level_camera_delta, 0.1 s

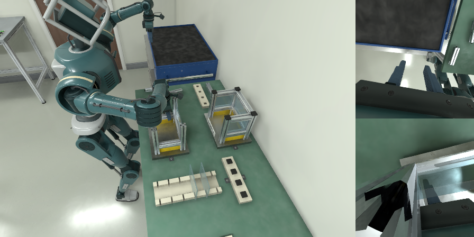R -51 779 764, 14 99 3, 20 0 -98, 39. L -180 597 1309, 0 100 2, 7 2 -100, 43. Base. Camera 857, 0 73 69, 100 0 0

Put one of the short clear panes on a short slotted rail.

R500500500500500500504 L500500500
